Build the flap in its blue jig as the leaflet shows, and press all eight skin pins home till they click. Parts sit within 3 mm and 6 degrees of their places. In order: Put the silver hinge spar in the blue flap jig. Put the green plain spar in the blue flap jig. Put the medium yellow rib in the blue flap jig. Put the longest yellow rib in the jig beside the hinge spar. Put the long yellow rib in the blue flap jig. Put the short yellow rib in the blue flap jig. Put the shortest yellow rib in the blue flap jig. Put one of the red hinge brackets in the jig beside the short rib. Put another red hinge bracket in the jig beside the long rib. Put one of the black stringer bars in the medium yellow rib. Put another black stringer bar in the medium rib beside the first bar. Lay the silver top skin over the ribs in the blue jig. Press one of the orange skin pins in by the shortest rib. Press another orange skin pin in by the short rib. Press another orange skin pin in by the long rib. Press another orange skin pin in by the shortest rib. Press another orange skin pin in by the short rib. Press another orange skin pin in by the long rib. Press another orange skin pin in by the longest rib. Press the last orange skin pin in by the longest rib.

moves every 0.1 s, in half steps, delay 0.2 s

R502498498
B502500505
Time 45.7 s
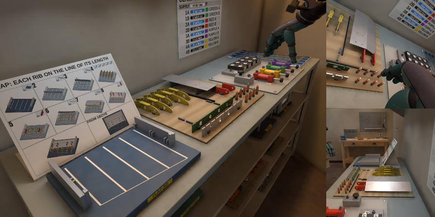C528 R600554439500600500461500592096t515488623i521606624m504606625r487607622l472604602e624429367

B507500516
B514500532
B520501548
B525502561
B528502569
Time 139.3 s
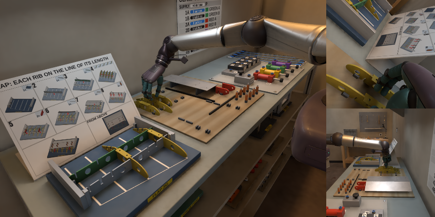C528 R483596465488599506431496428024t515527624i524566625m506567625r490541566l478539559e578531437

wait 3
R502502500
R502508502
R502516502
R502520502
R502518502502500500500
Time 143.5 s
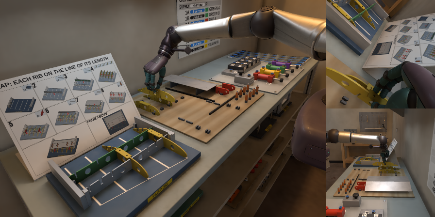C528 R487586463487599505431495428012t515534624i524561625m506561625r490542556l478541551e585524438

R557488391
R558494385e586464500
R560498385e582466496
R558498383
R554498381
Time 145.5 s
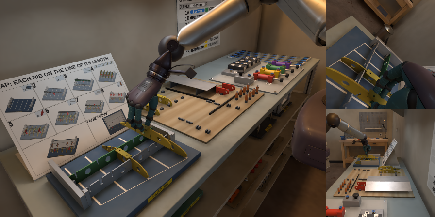C528 R480584384487599504431494428012t515534624i524561625m506561625r490542556l478541551e581498430

R496504492
hold
R502500500500500502500
Rt500506498i499496498r500501499
hold
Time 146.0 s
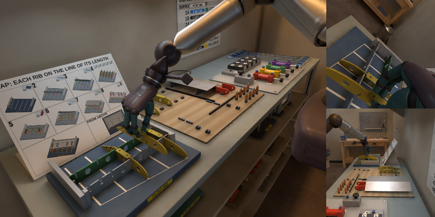C528 R478586381487599504431494428012t515534624i524561625m506561625r490542556l478541551e577498428

hold
hold
hold
hold
hold
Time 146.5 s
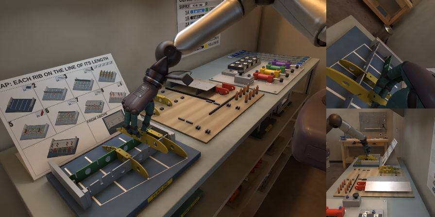C528 R478586381486599504431493428012t515533624i524560625m506561625r490543556l478541551e577498429

hold
R504498500502500500500
R504500498504500502500
R506502498506502504500
R506504496508502506500
R506506496508502506500
R506508498506500506500
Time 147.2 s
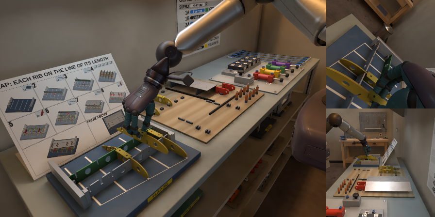C528 R479587381486599506430494428012t515533624i524560625m506561625r490543556l478541551e577497428

R504512498504500504500
R504514500
R502514500
R502514500
R502510500
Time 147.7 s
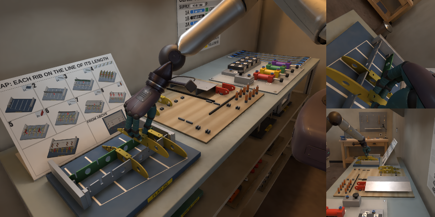C528 R479589381483598509430495429012t515533624i524560625m506561625r490543556l478541551e576494426

R502508500
hold
hold
hold
hold
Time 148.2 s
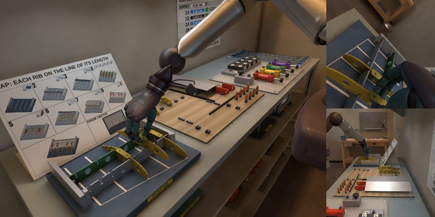C528 R479591381483598509430495429012t515533624i524560625m506561625r490543556l478541551e575495426

R502500500
R502502500
R502506500
R502508500i499497500m499496498
R502508500
R502508500
R502508500
R502510500
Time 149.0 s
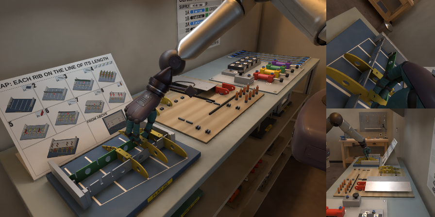C528 R479592381483598509430495429012t515533624i523561625m506560624r490543556l478541551e574496426

R502510500
R502514500
R502496502
hold
hold
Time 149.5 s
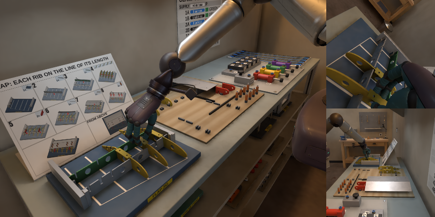C528 R479594381483598509430495429012t515533624i523560625m506560624r490543556l478541551e573497426

hold
R502496498
hold
hold
R502496500500498500500
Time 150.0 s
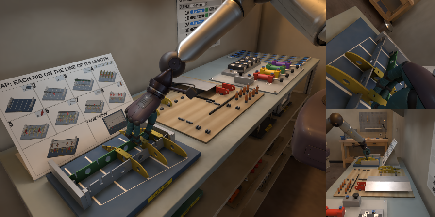C528 R479594381483598510430495429012t515533624i523560625m506560624r490543556l478541551e574497426

R502496500
R502496500502496498500
R502496498500494498500
R500496498500492498500
R500498498498492498500
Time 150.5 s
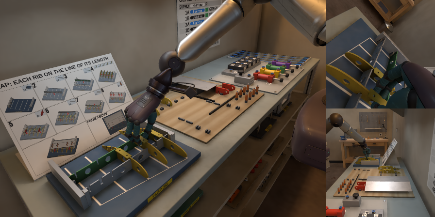C528 R479593381483598510431495428012t515533624i523560625m506560624r490543556l478541551e574497427

hold
hold
R502498500500498500500
Rt499507498i500496498m500497499
hold
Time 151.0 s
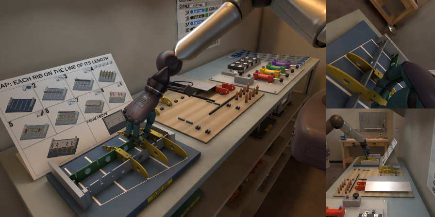C528 R478593381484598508434496425012t515533624i523560625m506560624r490543556l478541551e574500428

hold
R504500500
R504500500498498500500
R504502500
R502502500498498498500
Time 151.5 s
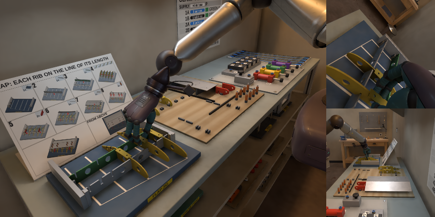C528 R478593381484598508434496425012t515533624i524560625m506560624r490543556l478541551e574500428

R502502500
R502502500
R502502500498500498500
R502504502
R502504502
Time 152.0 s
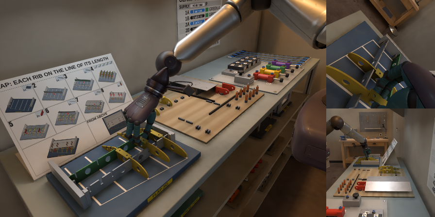C528 R479594381485599507435495424012t514533624i524560625m506560624r490543556l478541551e574502429

R502506502
R502506500
hold
R502502498
hold
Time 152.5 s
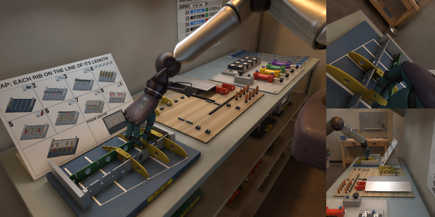C528 R479595381486599506435495424012t515533624i524560625m506560624r490543556l478541551e574503429

hold
hold
R502502500
R502506500
R502508500
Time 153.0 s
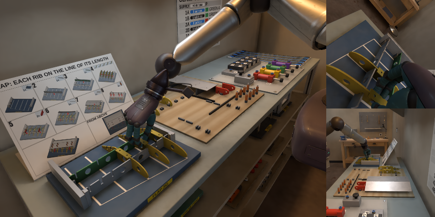C528 R478595381486599506435495424012t514533624i524560625m506560624r490543556l478541551e574503429

R502506500
R502504500
hold
hold
hold
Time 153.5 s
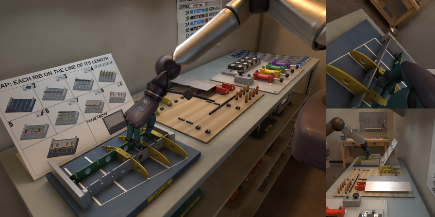C528 R478597381486599506435495424012t514533624i524560625m506560624r490543556l478541551e573504430

Rt500505499i499497499m500498499
Rt500502500i500499500m500499500
Rt500499500i500501500m500501500
Rt500497500i500503500m500503500
Rm500503500
hold
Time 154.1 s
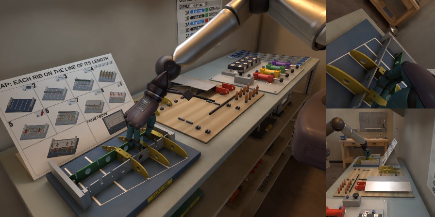C528 R478597381486599506435495424014t515532624i524561625m506561624r490543556l478541551e573504430

Rt500499500i500502500r500499502l500499503
Rm500501501r500498506
Rt501499500m500502501r500499504l501497504
Rr500497504l501499504
Ri500501501r500498504l501500504
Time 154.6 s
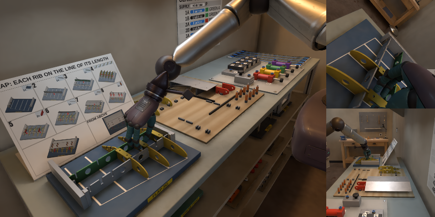C528 R478597381486599506435495424020t514529624i523564625m506564625r490542558l478541553e573504430

Rt500499500
Rm501500500l500500502
Rr500500502
R502490500
R502480500m500501500r500501501
R504464504
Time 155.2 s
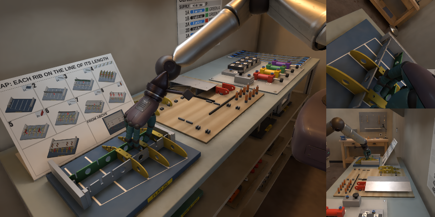C528 R478597381486599506435495424022t515528624i524566626m507565625r490539565l479539559e573504430

R509454512500502498500t500499500i500501500
R520444531498506492500
R531442553495512486500
R544452578
R551468596498508492500
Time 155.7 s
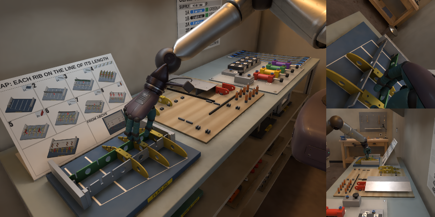C528 R479591383487599506434496425024t515527624i524566626m507566625r490540566l479539559e576501429

R555484605
R555492609
R558496611e580536530
R558498611
R560500611
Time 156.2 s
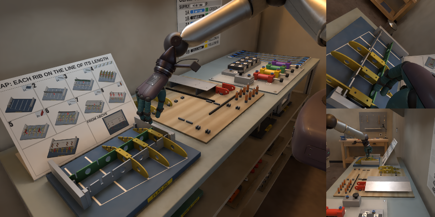C528 R489585400492600505430498428024t515527624i524566626m507566625r490540566l479539559e590500433

R555502609
R537502608
R515504607
R479506601
R450508593
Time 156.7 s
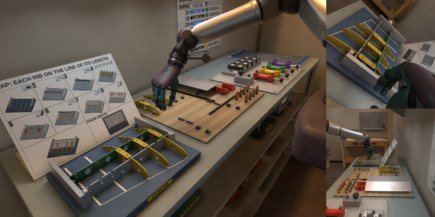C528 R499585422492600505430498428024t515527624i524566626m507566625r490540566l479539559e604507437

R428510588
R418512584
R416514586e395558491
R418516584e391562485
R430520574
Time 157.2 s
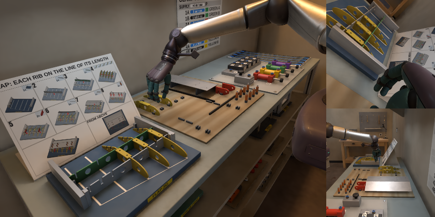C528 R491587441492600504430498428024t515527624i524566626m507566625r490540566l479539559e594515439

R443526559
R458532542
R467532530
R477528521
R485522515
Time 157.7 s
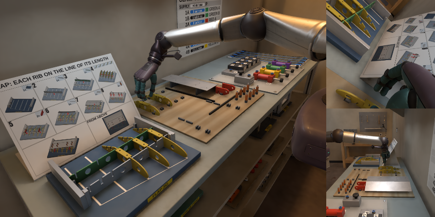C528 R477591455493600504430498428024t515527624i524566626m507566625r490540566l479539559e575526436

hold
hold
hold
hold
hold
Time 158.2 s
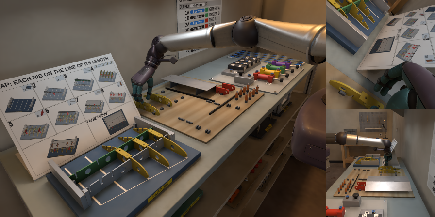C528 R474595458493600505430498428024t515527624i524566626m507566625r490540566l479539559e569530433

R502504500
R502508500
R502518502
R500522502
R500522502
R500516500
